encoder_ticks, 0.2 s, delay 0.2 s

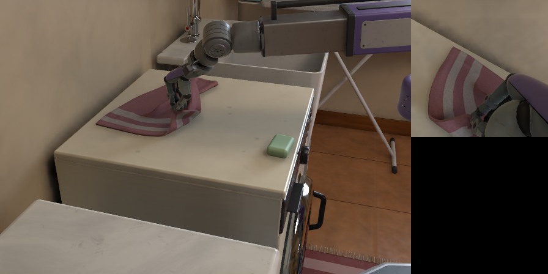R joints -60 85 162 -26 -56 46, 468 614 914, 0 1 -100, 92 39 0, 0, tips 18 51 116, 21 60 122, 5 47 119, -12 50 119, -28 52 107. Torso joints 667. Camera -562 1082 1448, 77 -41 -48, -47 -88 0
1366,3013,162,1755,1410,2572,0,18,51,116,21,60,122,5,47,119,-12,50,119,-28,52,107,667

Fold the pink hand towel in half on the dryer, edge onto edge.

1369,3017,163,1759,1415,2557,0,20,72,102,20,35,113,5,46,118,-12,50,119,-28,52,107,667
